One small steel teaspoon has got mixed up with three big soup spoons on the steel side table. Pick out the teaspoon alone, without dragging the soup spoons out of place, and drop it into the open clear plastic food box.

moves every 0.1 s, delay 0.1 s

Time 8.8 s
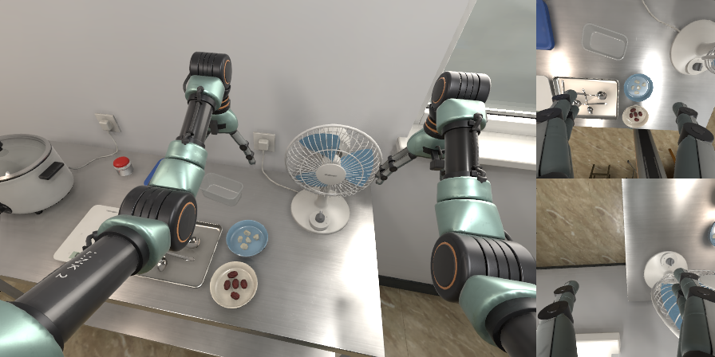C546 R589617367500600500402500519126t500425646i512574647m488574647e574586293 L472618390500600500598500481126t500575645i512426647m488426647e458586316

R500499498 L500499498
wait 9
R499501499 L499501499
R499508499e500506502 L499508499e500506502
R499516498e500515502 L499516498e500515502
R500523498e500520501 L500523498e500520501
R500525499e500520500 L500525499e500520500
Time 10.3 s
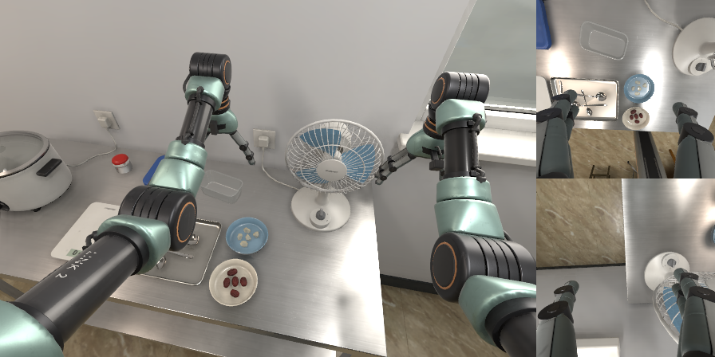C546 R588618367500600500402500519126t500425646i512574647m488574647e574586293 L472618390500600500598500481126t500575645i512426647m488426647e458586316

R500523499e500519501 L500523498e500519501
R500520498e500519501 L500520498e500519501
R500519498e500519501 L500519498e500518502
R500518498e500518502 L500518498e500518502
R500512499e501514503 L500512499e501514503
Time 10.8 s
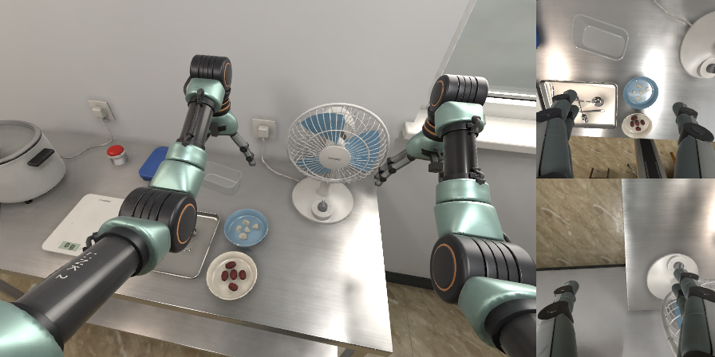C546 R589619367500600500402500519126t500425646i512574647m488574647e574586293 L472619390500600500598500481126t500575645i512426647m488426647e458587316

L500504499
hold
hold
R499500497
hold
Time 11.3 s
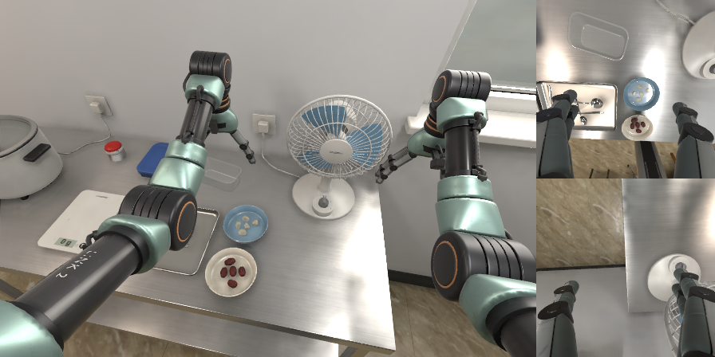C546 R589617367500600500402500519126t500425646i512574647m488574647e574586294 L472617390500600500598500481126t500575645i512426647m488426647e458586316

L497500500501500500500
L491501505504501499500
L482501509508502498500
L470500511512503497500
L457499509515504498500t500496500i500503500m500503500
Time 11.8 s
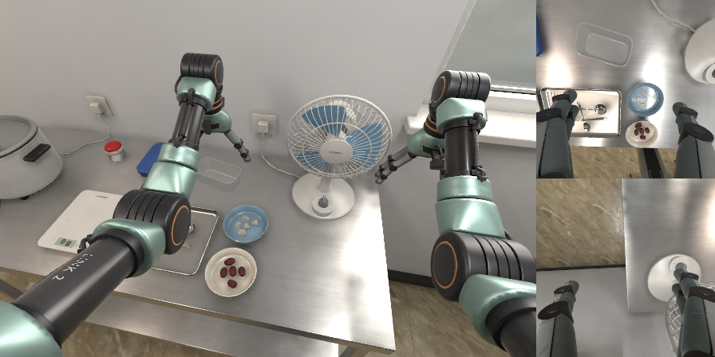C546 R588617367500600500402500519126t500425646i512574647m488574647e574586293 L467618393502600508598500479126t500575645i512426647m488426647e455588315

L446498500517506501500t500490504i500508503m500508503
L441499487516507504500t500496500i500504500m500504500
L442502472513508508500t500497499i500504499m500504499
L449507460509508510500t500494498i500507499m500507499
L456516452506508513500t500491499i500510499m500510499
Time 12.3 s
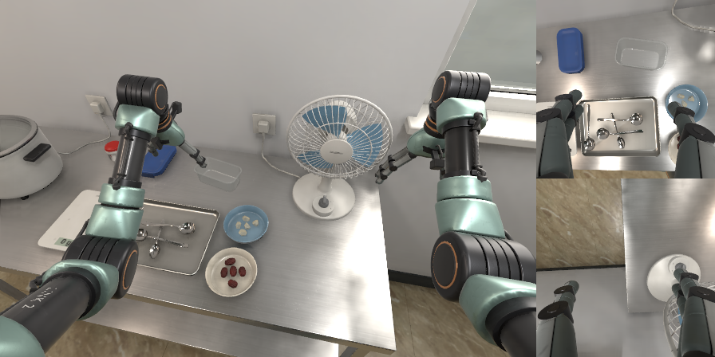C546 R589617367500600499402500519126t500425646i512574647m488574647e575586294 L436619385497594535593516468116t500567646i512434647m488434647e426607299

L462525450504508514500t500491500i500511500m500511500
L468535452504508514500t500492500i500511500m500511500
L471542457506509513500t500494500i500511500m500511500
L474548465508509510500t500495500i500504500m500504500
L478551472509510507500t500494500i500504500m500504500
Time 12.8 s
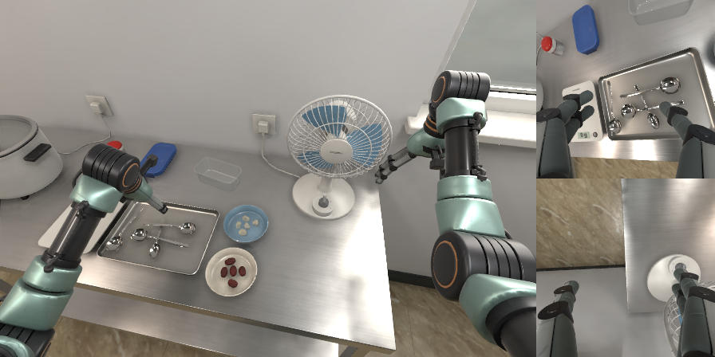C546 R589617368500600499402500519126t500425646i512574647m488574647e575586294 L419638363481586547580541457088t500555646i512450647m488450647e400613266

L483546478509510505500t500501500i500503500m500503500
L488538483509509502500t500490501i500512500m500512500
L493526489507507500500t500498500i500501500m500501500
L496517492505505500500t500493500i500504500m500504500
L499507496502503500500t500501499i500495500m500495500
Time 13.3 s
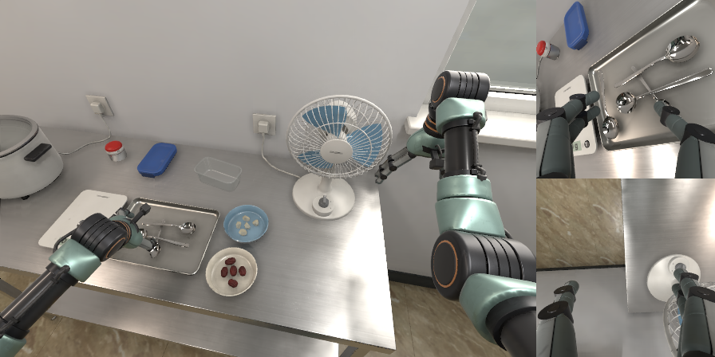C546 R589617368500600499402500519126t500425646i512574647m488574647e575585294 L413656356486578561572551452076t500549646i512455647m488455647e389607247

hold
L500499499
hold
hold
hold
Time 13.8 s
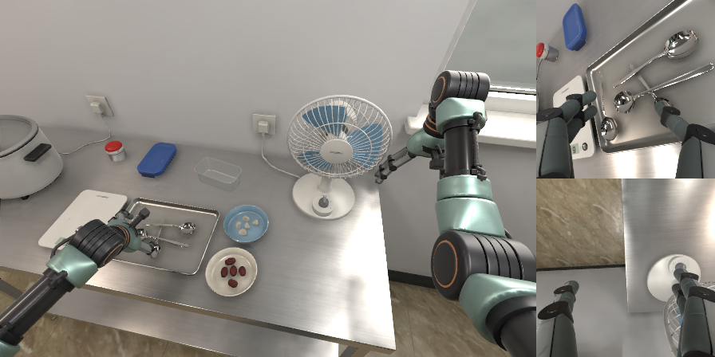C546 R589617368500600500402500519126t500425646i512574647m488574647e575585294 L413657355486578561571551451080t500549646i512452647m488452647e389607247

L501498498
hold
L500498498
hold
hold
